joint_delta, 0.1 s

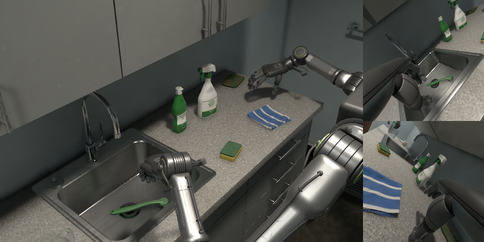R joints 29 47 64 94 -71 -75, 719 -491 988, 30 21 -93, 49 80 34, 114, tips 18 -13 147, 25 124 148, 5 124 149, -15 124 145, -33 121 123. L joints 13 51 123 53 -75 12, 581 390 1065, 16 -6 -98, -92 34 -17, 44, tips 18 -25 148, 25 -86 149, 5 -86 149, -15 -87 145, -33 -90 130. Torso joints 837. Camera -124 1068 1963, 56 -62 -55, -75 -66 -2

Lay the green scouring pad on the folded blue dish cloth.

R501497505479517534500t500500500i500500500m500500500r500502500l500501499 L500500500500500500501m500500500r500500500l500500500
